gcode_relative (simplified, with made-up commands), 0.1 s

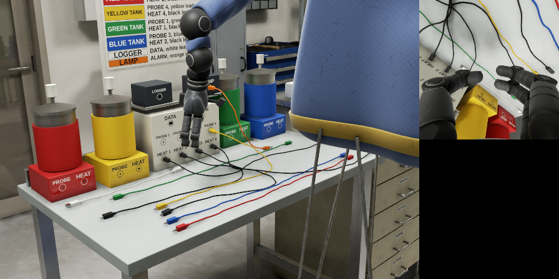R 691 -164 145, 19 -4 -98, -50 85 -14, 22, tips 0 -23 159, 15 22 160, -15 21 160. Base. Camera -270 896 575, 62 -73 -28, -77 -64 -3

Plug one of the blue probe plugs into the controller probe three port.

G91 G1 X-8.7 Y15.0 Z0.9 A0.3 B0.2 C3.9 S21.9
